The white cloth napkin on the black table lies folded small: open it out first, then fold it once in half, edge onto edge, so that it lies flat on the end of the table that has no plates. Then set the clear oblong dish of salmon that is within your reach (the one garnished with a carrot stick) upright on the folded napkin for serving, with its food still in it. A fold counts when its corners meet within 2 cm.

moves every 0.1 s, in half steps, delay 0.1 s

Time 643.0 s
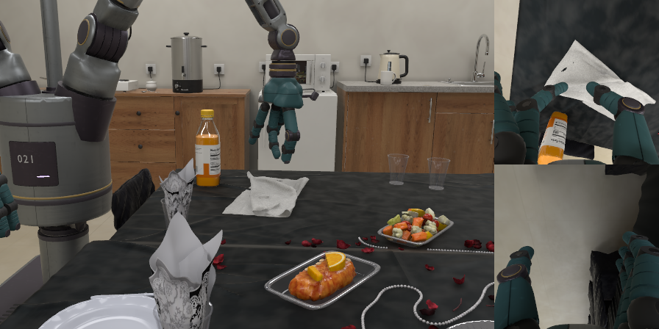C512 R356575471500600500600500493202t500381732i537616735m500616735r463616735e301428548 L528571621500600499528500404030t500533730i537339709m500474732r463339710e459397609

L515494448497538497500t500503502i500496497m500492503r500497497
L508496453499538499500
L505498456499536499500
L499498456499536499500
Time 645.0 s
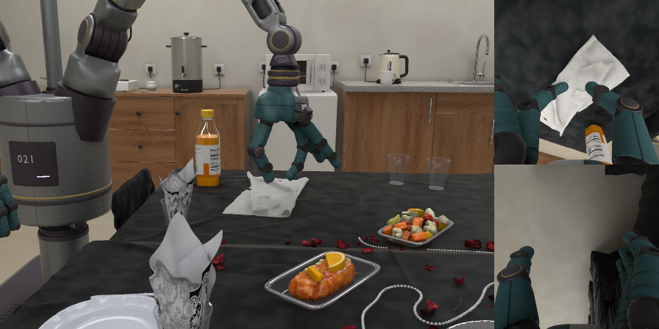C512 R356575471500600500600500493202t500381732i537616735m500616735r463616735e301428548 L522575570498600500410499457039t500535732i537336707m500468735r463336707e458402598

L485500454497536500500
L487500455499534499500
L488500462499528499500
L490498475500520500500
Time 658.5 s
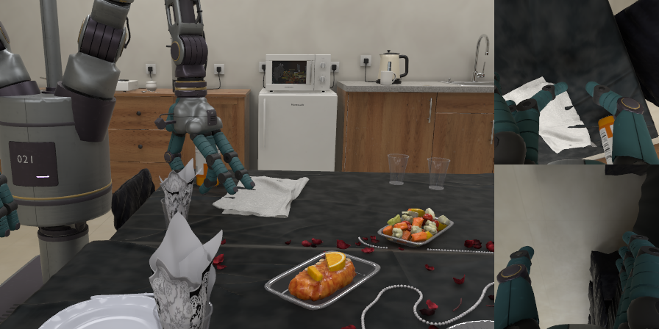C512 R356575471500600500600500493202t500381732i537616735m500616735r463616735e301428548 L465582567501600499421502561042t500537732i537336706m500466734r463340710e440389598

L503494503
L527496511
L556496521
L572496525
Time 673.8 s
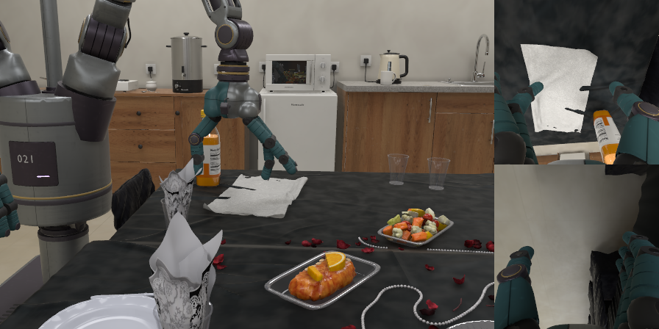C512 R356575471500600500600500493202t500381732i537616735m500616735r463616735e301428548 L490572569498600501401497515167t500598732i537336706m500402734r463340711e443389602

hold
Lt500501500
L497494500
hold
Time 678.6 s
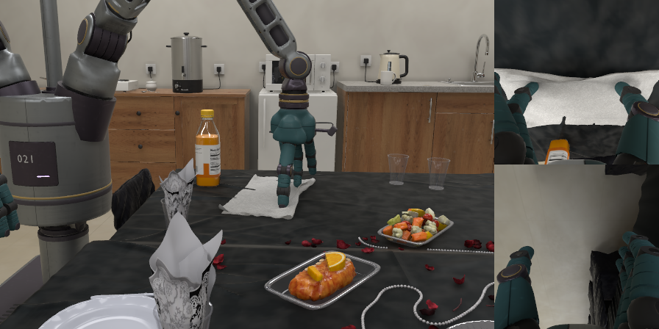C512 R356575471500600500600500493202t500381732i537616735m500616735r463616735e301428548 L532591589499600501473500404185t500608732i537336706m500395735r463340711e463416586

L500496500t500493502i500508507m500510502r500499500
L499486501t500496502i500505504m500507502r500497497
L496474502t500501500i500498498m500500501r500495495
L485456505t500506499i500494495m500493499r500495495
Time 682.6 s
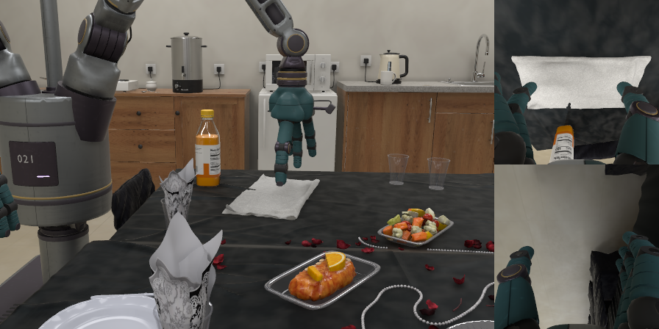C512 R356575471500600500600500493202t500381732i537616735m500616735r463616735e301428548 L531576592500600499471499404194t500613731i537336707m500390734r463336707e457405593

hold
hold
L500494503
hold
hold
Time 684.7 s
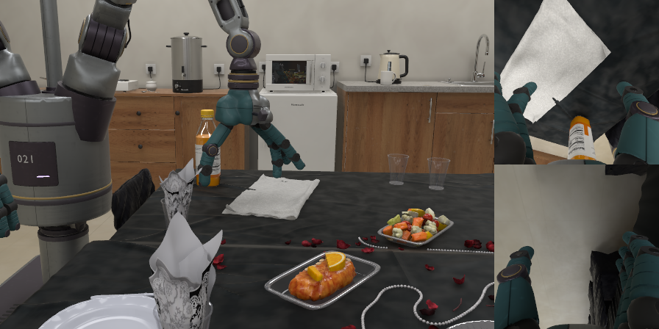C512 R356575471500600500600500493202t500381732i537616735m500616735r463616735e301428548 L494577577499600500408499461194t500613732i537336707m500390734r463336707e445392598

L444498476500536503500
L444498479500536503500
L444498476499536501500
L442498477499536501500
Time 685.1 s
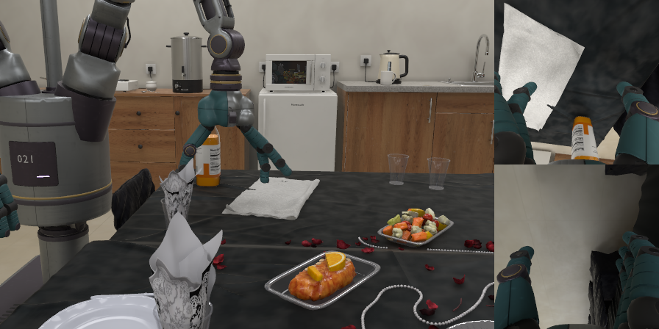C512 R356575471500600500600500493202t500381732i537616735m500616735r463616735e301428548 L484577572499600500401499484194t500613732i537336707m500390734r463336707e442390598

L442496477500534503500
L442496477500534503500
L445498477500534503500
L454498482499528501500
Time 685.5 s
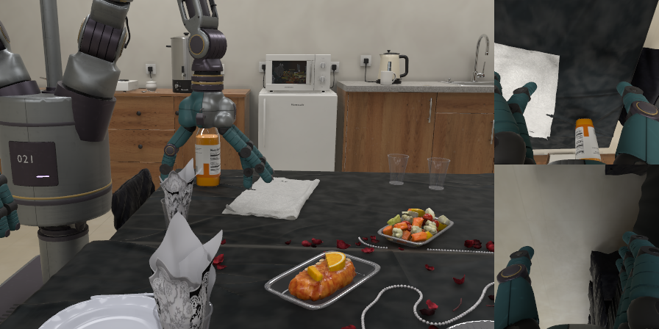C512 R356575471500600500600500493202t500381732i537616735m500616735r463616735e301428548 L472577567498600500401498511194t500613732i537336707m500390734r463336707e438389597

L467498489499520501500
L483496495499510501500
hold
hold
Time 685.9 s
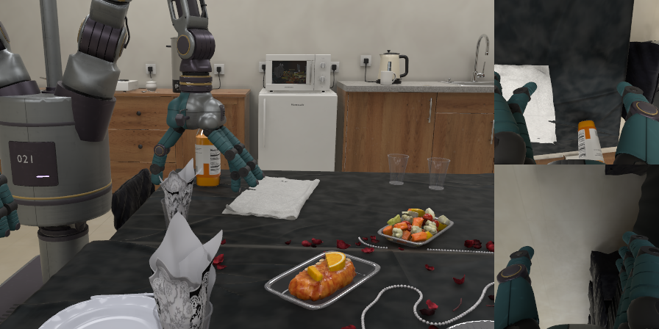C512 R356575471500600500600500493202t500381732i537616735m500616735r463616735e301428548 L466578564498600501403498524194t500613732i537336707m500390734r463336707e436388596

hold
L497512500500500500500
L496530499
L496540499
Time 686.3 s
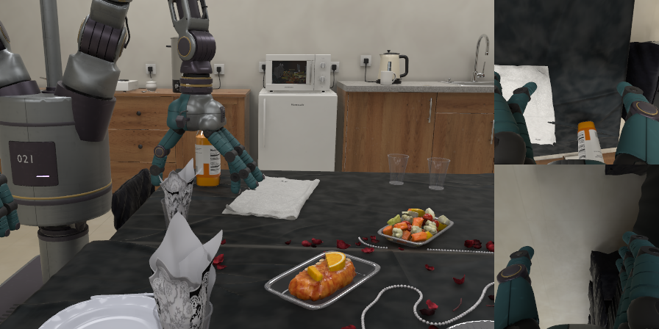C512 R356575471500600500600500493202t500381732i537616735m500616735r463616735e301428548 L466581564498600501403497523194t500613732i537336707m500390734r463336707e438390593

L496536499
L494524497
L490514496
L487506494
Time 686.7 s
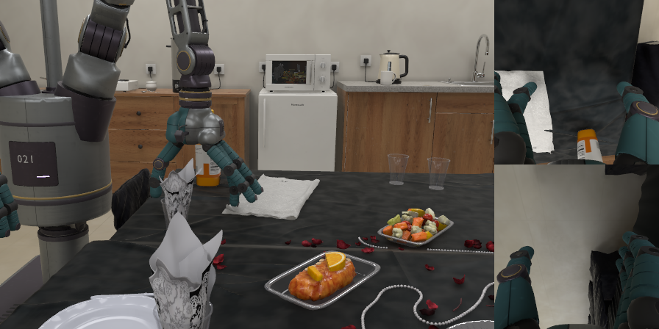C512 R356575471500600500600500493202t500381732i537616735m500616735r463616735e301428548 L465588563497600501403497523194t500613732i537336707m500390734r463336707e441395588

L481502491
L478498488
L478496485
L480496487
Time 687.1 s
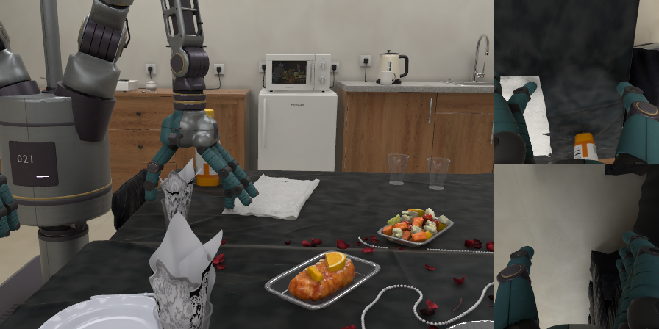C512 R356575471500600500600500493202t500381732i537616735m500616735r463616735e301428548 L462589561498600501403498523194t500613732i537336707m500390734r463336707e439395586

L481496488
L485496492
L490498496
L493500499
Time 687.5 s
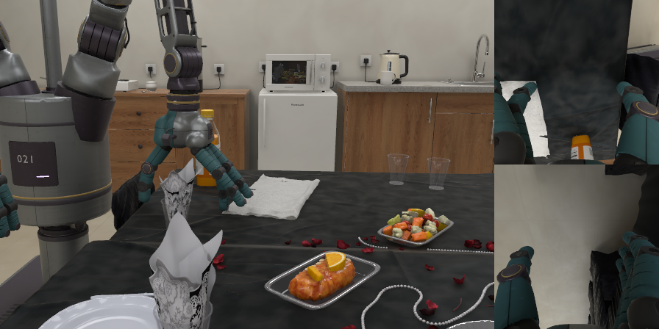C512 R356575471500600500600500493202t500381732i537616735m500616735r463616735e301428548 L458589559498600501403498523194t500613732i537336707m500390734r463336707e437395584

L497504500
L497502500
L497498497
L496496496
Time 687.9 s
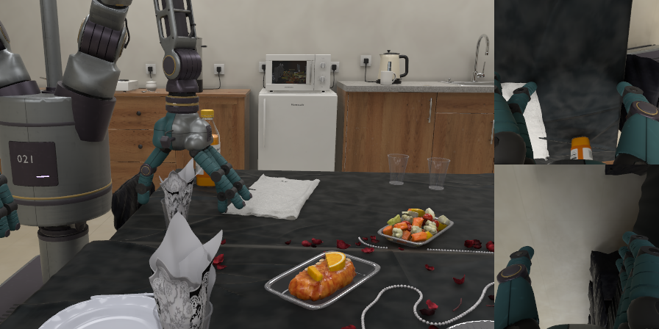C512 R356575471500600500600500493202t500381732i537616735m500616735r463616735e301428548 L458590558498600501403498523194t500613732i537336707m500390734r463336707e437396583

L497496494
hold
hold
hold
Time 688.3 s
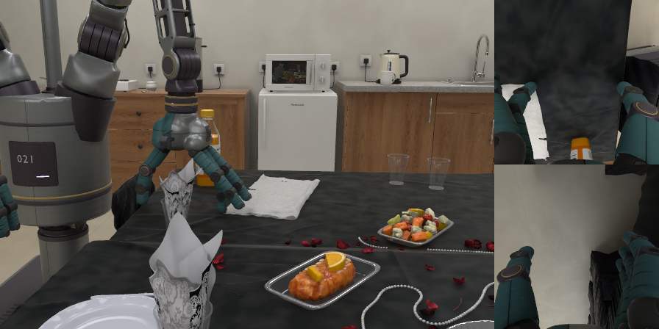C512 R356575471500600500600500493202t500381732i537616735m500616735r463616735e301428548 L458590557498600501403497523194t500613732i537336707m500390734r463336707e436396583

L502496507
L502498510
L502498507
hold
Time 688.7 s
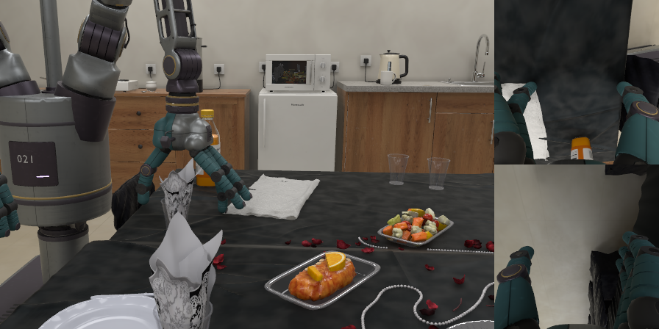C512 R356575471500600500600500493202t500381732i537616735m500616735r463616735e301428548 L458590558498600501403498524194t500613732i537336707m500390734r463336707e437396583

hold
hold
hold
hold
L500498503
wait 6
Lm500499501
hold
hold
hold
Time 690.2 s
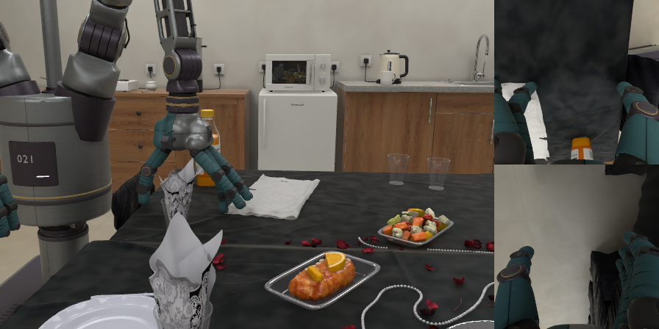C512 R356575471500600500600500493202t500381732i537616735m500616735r463616735e301428548 L458590558498600500403498523194t500613732i537336707m500390735r463336707e437396583

hold
hold
Lm500500499
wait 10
Lm500500501
hold
hold
hold
hold
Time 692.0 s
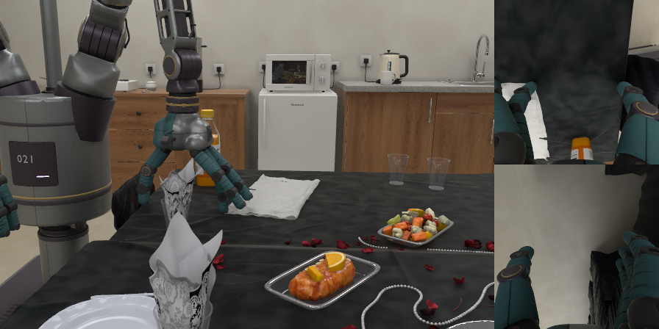C512 R356575471500600500600500493202t500381732i537616735m500616735r463616735e301428548 L458590558498600500403498523194t500613731i537336707m500390735r463336707e437396583

hold
hold
Lm500500499
hold
hold
hold
hold
Lm500501500
hold
hold
Lm500501501
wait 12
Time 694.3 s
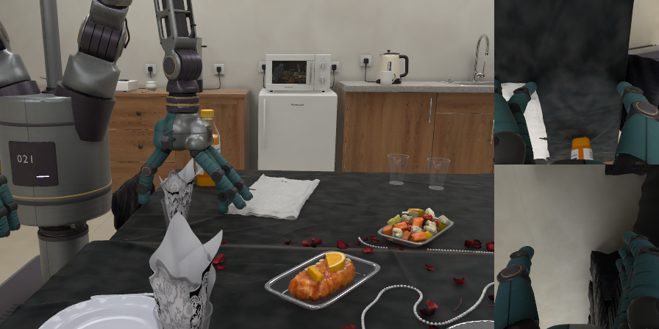C512 R356575471500600500600500493202t500381732i537616735m500616735r463616735e301428548 L458590558498600500403498523194t500613731i537336707m500390735r463336707e437396583

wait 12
L499478501
L500460503
L510452512
L522456523m500499500
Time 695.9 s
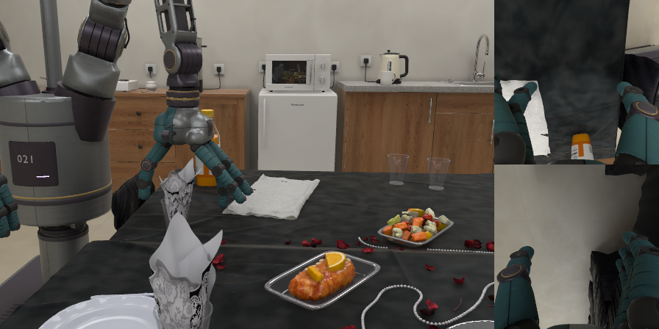C512 R356575471500600500600500493202t500381732i537616735m500616735r463616735e301428548 L459585558498600500403498523194t500613731i537336707m500391735r463336707e436394586

L534462531
L538466532
L528478523
L509490511
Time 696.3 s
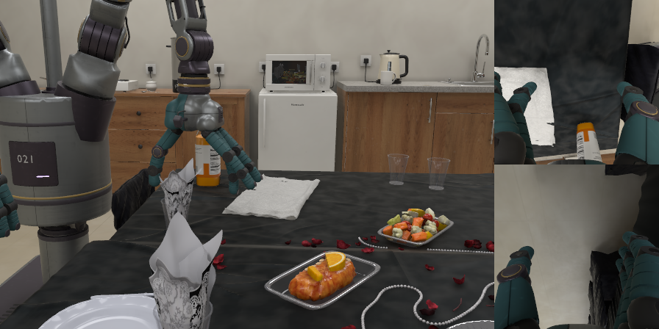C512 R356575471500600500600500493202t500381732i537616735m500616735r463616735e301428548 L466578564497600500403497524195t500613731i537336707m500390735r463336707e437388596

hold
hold
L493512496
L487528494
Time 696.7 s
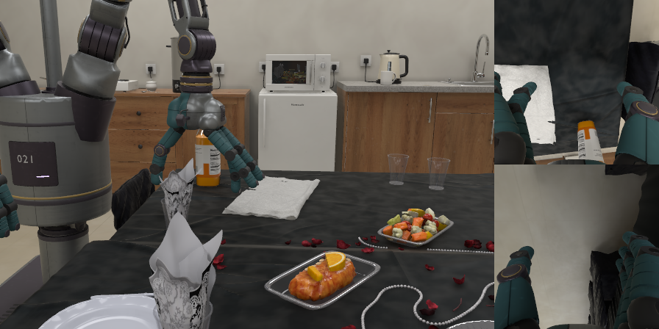C512 R356575471500600500600500493202t500381732i537616735m500616735r463616735e301428548 L466578564498600500403497523195t500613731i537336707m500390735r463336707e437388596

L483536492
L483534492
L484526491
L485518492
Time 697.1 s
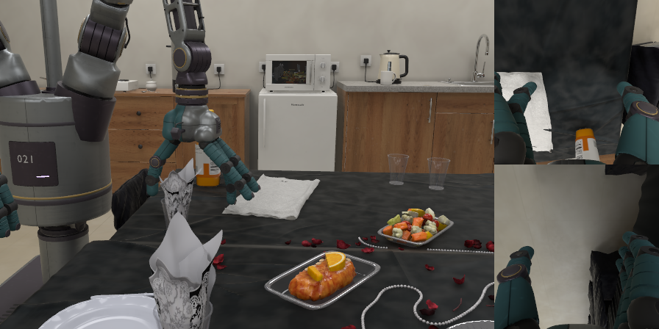C512 R356575471500600500600500493202t500381732i537616735m500616735r463616735e301428548 L463586562497600501403497523195t500613731i537336707m500390735r463336707e438393589

L487512491
L487508494
L493506496
L497506500
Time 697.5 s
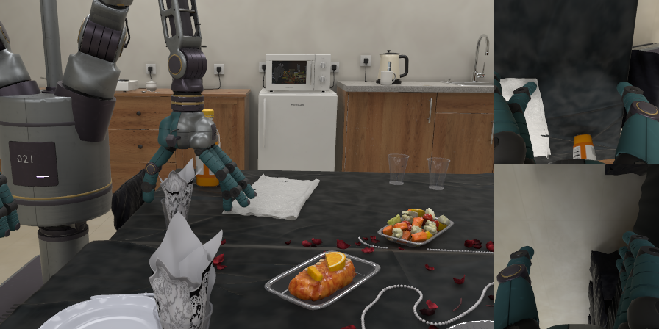C512 R356575471500600500600500493202t500381732i537616735m500616735r463616735e301428548 L461590560498600501403497523195t500613731i537336707m500390735r463336707e438396585

hold
hold
L494500500
L493500496
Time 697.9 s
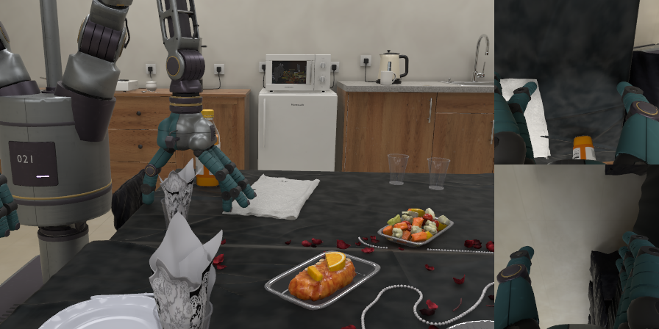C512 R356575471500600500600500493202t500381732i537616735m500616735r463616735e301428548 L461590560499600500403499523194t500613731i537336707m500390735r463336707e438396584

L491500495
L491498495m500502500
hold
hold
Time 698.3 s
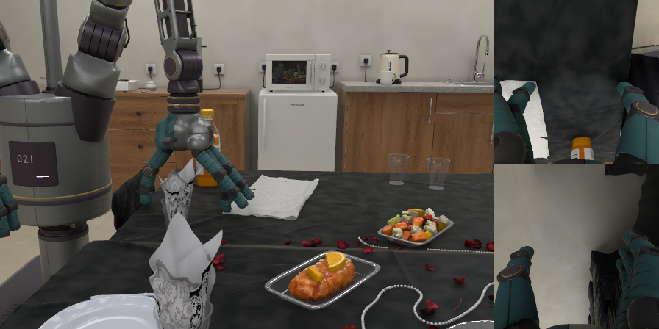C512 R356575471500600500600500493202t500381732i537616735m500616735r463616735e301428548 L459590559499600500403499523196t500613731i537336707m500388734r463336707e437396583

L497498503m500504501
hold
hold
Lm500505502
hold
hold
Lm500505502
Lm500506502
hold
hold
Lm500506502
hold
Lm500507502
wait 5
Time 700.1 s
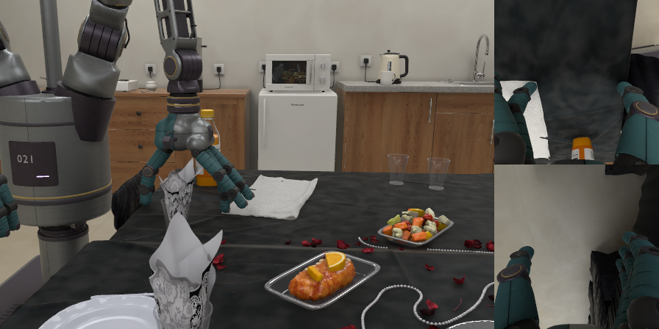C512 R356575471500600500600500493202t500381732i537616735m500616735r463616735e301428548 L459590559499600500403499523194t500613732i537336707m500390735r463336707e437396583

hold
hold
hold
hold
Lm500506502
hold
hold
hold
hold
hold
hold
hold
hold
Lm500505502
hold
hold
hold
hold
hold
hold
hold
hold
hold
hold
Lm500505501
hold
hold
hold
hold
hold
hold
hold
Lm500504501
hold
hold
Lm500504502
hold
hold
hold
hold
hold
hold
Lm500504501
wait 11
L499476504t500502500m500500501
L503454503t500507500m500495501
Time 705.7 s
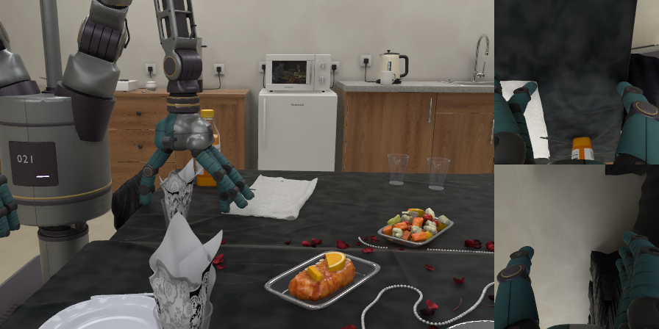C512 R356575471500600500600500493202t500381732i537616735m500616735r463616735e301428548 L459590559499600500403499523194t500613732i537336707m500391735r463336707e437396583

L520438505m500492500
L538436505m500494499
L550438505
L551442506
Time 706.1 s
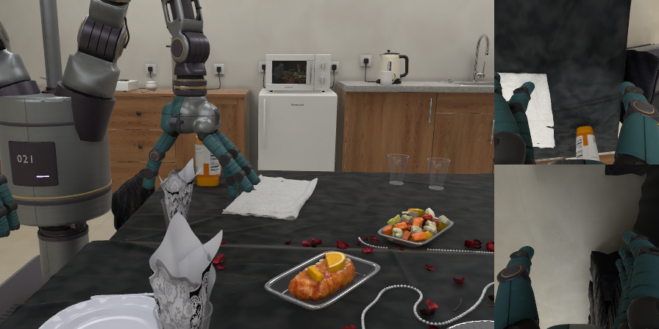C512 R356575471500600500600500493202t500381732i537616735m500616735r463616735e301428548 L465578559498600500403498524201t500620731i537336707m500384735r463336707e435390591

L533462506
hold
hold
hold
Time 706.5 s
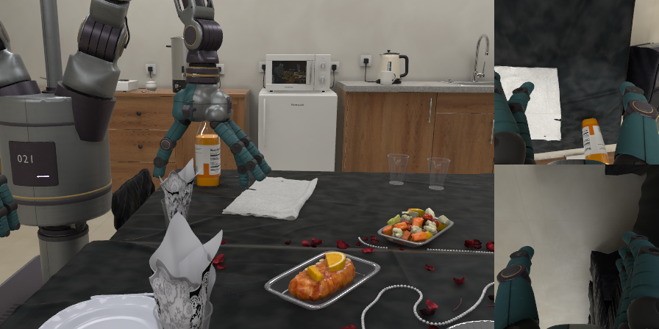C512 R356575471500600500600500493202t500381732i537616735m500616735r463616735e301428548 L470572560497600500403497523201t500620731i537336707m500383735r463336707e435387597

L520486493501494499500
L542474484500488500500
L568462470500482500500
L585456464500476500500
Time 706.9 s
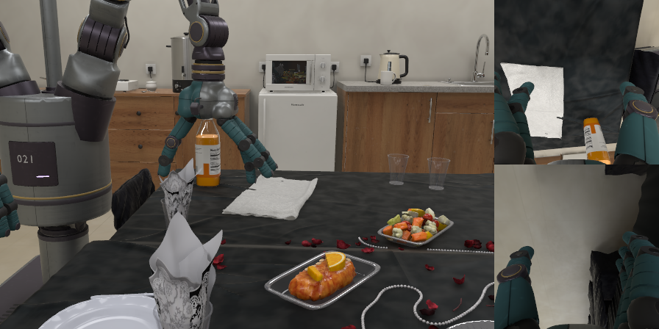C512 R356575471500600500600500493202t500381732i537616735m500616735r463616735e301428548 L476569557497600501402497518201t500620731i537336707m500383735r463336707e435387597

L596452457501474499500
L594452456500474497500
L590454452498474496500
L585458448498474496500
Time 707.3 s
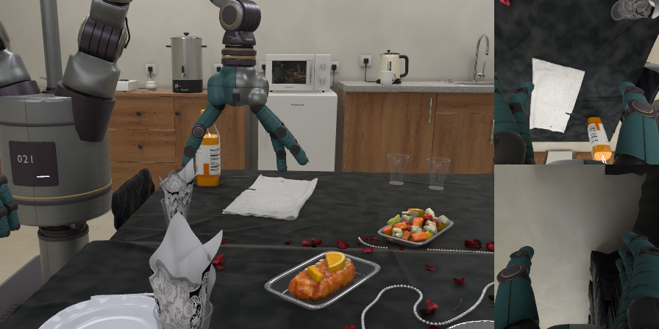C512 R356575471500600500600500493202t500381732i537616735m500616735r463616735e301428548 L498559546497600501400497496201t500620731i537336707m500383735r463336707e438391592

L579462440497474497500
L572466433496472496500
L562470426493470493500
L553472421490470491500
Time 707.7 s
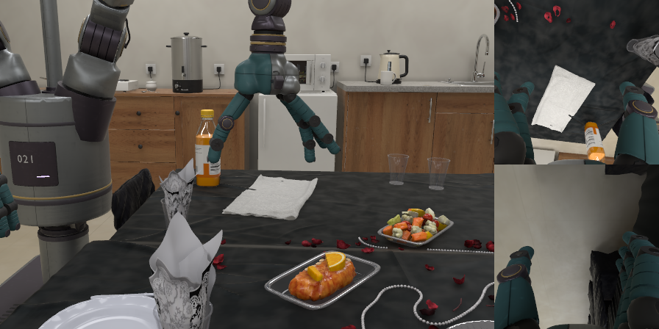C512 R356575471500600500600500493202t500381732i537616735m500616735r463616735e301428548 L512553534497600499403497478201t500620731i537336707m500383735r463336707e440396586

L544476416487468488500
L540480409485468487500
L534484401485468487500
L529488397487468488500
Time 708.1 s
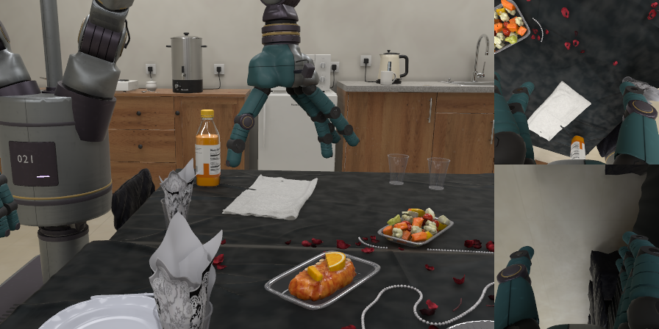C512 R356575471500600500600500493202t500381732i537616735m500616735r463616735e301428548 L523549513505600492412501452201t500620731i537336707m500383735r463336707e439404576

L523490394485468489500
L522492396485468489500
L522494396484468488500
L518498394485470487500
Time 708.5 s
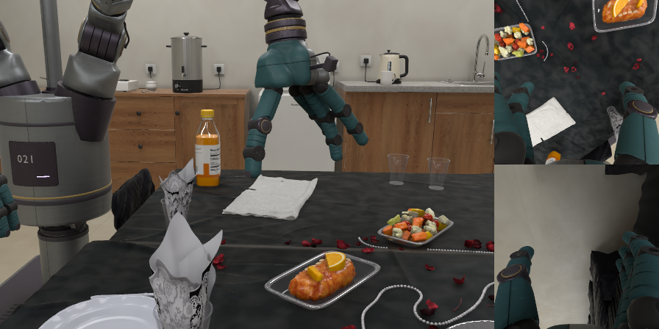C512 R356575471500600500600500493202t500381732i537616735m500616735r463616735e301428548 L528548490513598486426500432201t500620731i537336707m500383735r463336707e436414564

L514502396485480487500
L508506396485492487500
L508510399487498485500
L505514399487500485500
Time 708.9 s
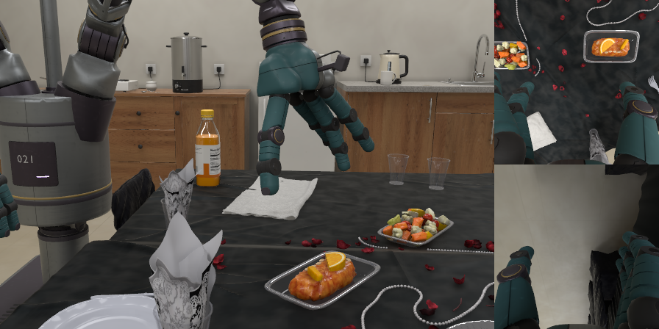C512 R356575471500600500600500493202t500381732i537616735m500616735r463616735e301427548 L531550468522596481434501425201t500620731i537336707m500383735r463336707e433425554

L502518399487502485500
L502520399485502487500
L501520398485502487500
L500520402485500487500
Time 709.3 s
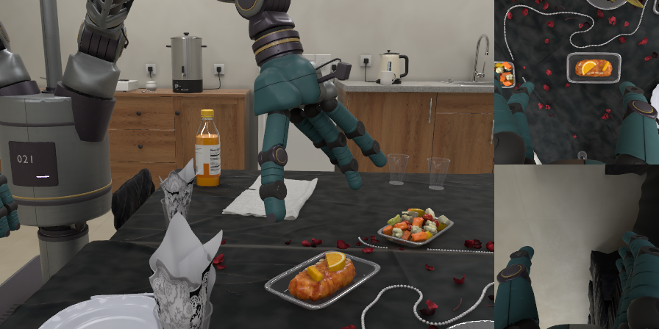C512 R356575471500600500600500493202t500381732i537616735m500616735r463616735e301427549 L532555446529592475434501425201t500620731i537336707m500383735r463336707e432440546

L498518419487500488500
L499512442490502491500
L500502470
hold
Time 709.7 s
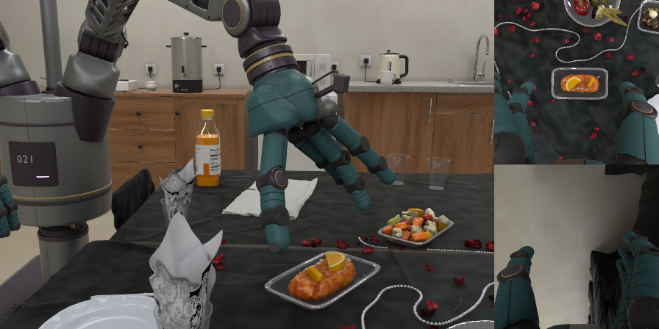C512 R356575471500600500600500494202t500381732i537616735m500616735r463616735e301427549 L532558433534589471434501425201t500620731i537336707m500383735r463336707e432450542

hold
hold
hold
hold
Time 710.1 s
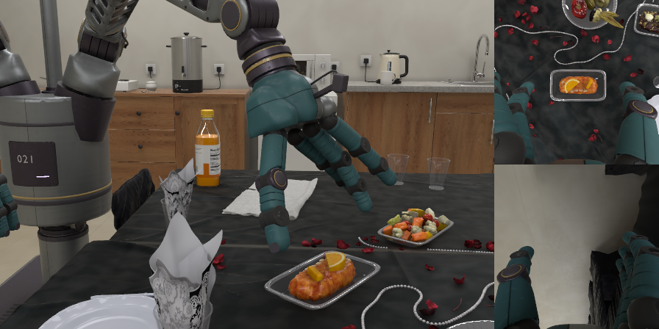C512 R356575471500600500600500493202t500381732i537616735m500616735r463616735e301428548 L532558433534589469433500426201t500620731i537336707m500383735r463336707e432449542

L500494503
L500492503
hold
hold
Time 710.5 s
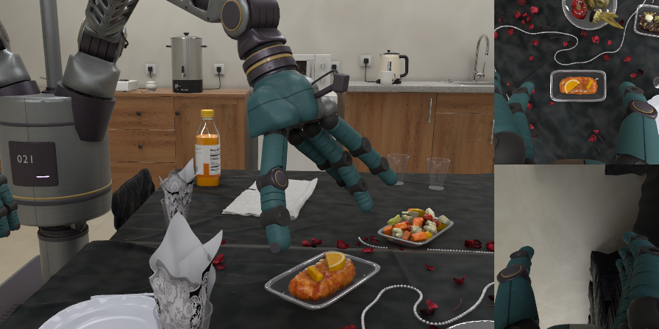C512 R356575471500600500600500493202t500381732i537616735m500616735r463616735e301428548 L532558433534589469433500426201t500620731i537336707m500383735r463336707e432449542

hold
L499510501500498500500
L499530499
L500554494500498500500
L501564493500496500500
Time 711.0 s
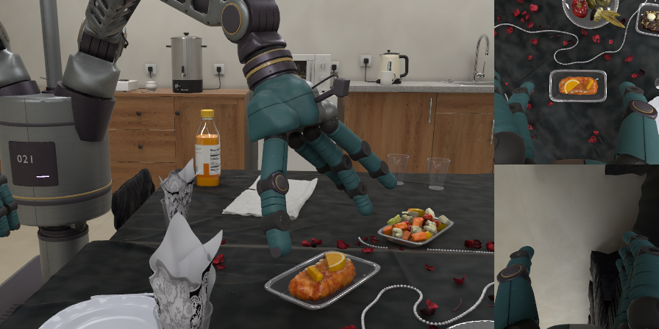C512 R356575471500600500600500493202t500381732i537616735m500616735r463616735e301428548 L532561433534589470434500425201t500620731i537336707m500383735r463336707e432453542

L498562496
L497552497
L499542501
L497536503499500501500
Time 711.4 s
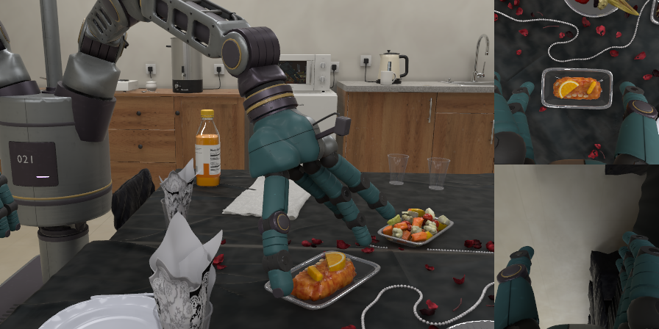C512 R356575471500600500600500493202t500381732i537616735m500616735r463616735e301427549 L532576431535589471435500424201t500620731i537336707m500383735r463336707e435466540

L497526503
L497518503
L499506504
L497498503
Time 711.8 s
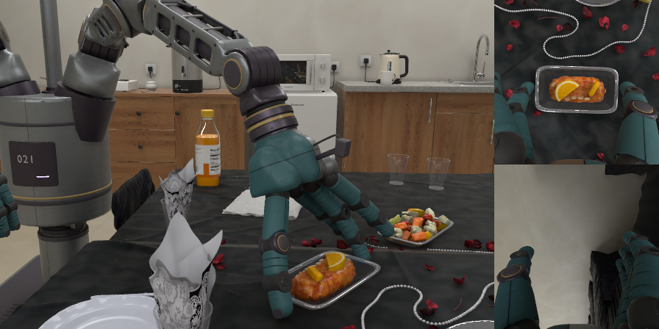C512 R356575471500600500600500493202t500381732i537616735m500616735r463616735e301428548 L532582431534589471435500424201t500620731i537336707m500383734r463336707e436469540

hold
hold
Lt500496500m500504500
Lt500490500m500509500
Lt500487501m500513501
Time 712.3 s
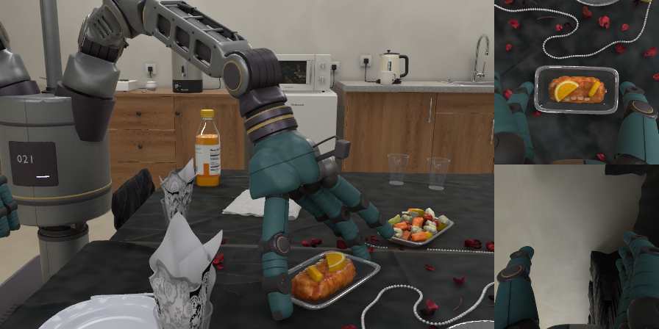C512 R356575471500600500600500493202t500381732i537616735m500616735r463616735e301428548 L532582431534589471435500424201t500620731i537336707m500383734r463336707e436469540

Lt500487501m500513501
Lt500498502i500501501m500506502r500501501
Lt500494503i500507506m500512504r500507506
L497502506501500499500t500489504i500510508m500520505r500510508
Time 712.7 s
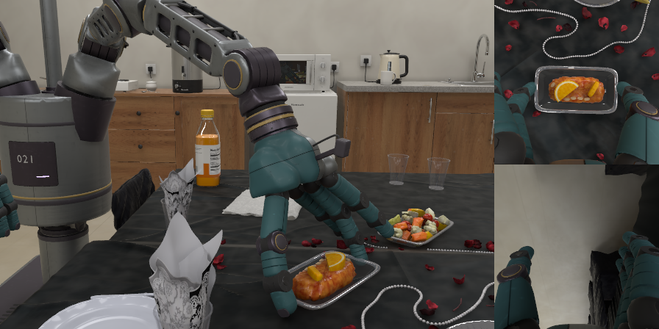C512 R356575471500600500600500493202t500381732i537616735m500616735r463616735e301428548 L532581431534589470435499424189t500611732i537337707m500393734r463337707e436469540

Lt500487503i500510508m500520504r500510508
Lt500487503i500510508m500520504r500510508
Lt500487503i500510507r500510507
Li500511507m500520504r500511507
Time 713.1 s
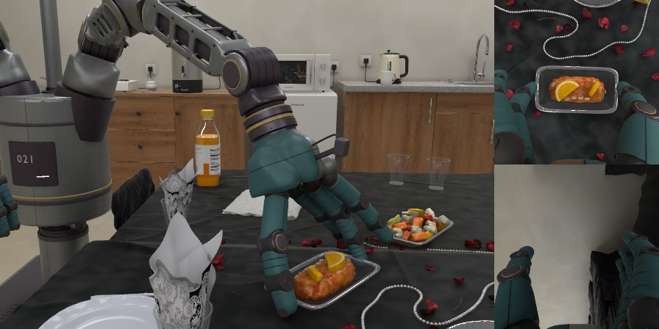C512 R356575471500600500600500493202t500381732i537616735m500616735r463616735e301428548 L532581431535589470435500424186t500610733i537347716m500395735r463347716e436469540

Li500511507r500511507
Lt500486503i500511506r500511507
Li500511506r500511506
Lt500487503i500511506r500511506
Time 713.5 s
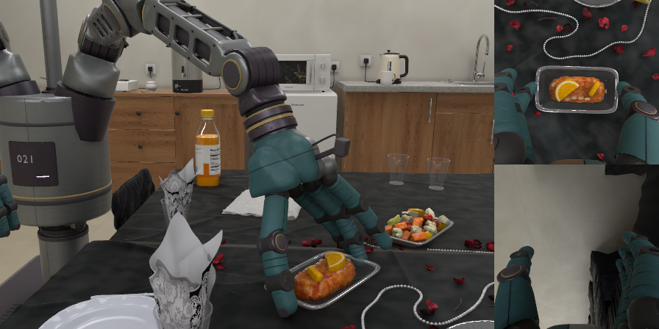C512 R356575471500600500600500493202t500381732i537616735m500616735r463616735e301428548 L532581431535589471435500424186t500610733i537363726m500395736r463355721e436469540

Li500510505r500511506
Li500508504m500519503r500511506
hold
hold
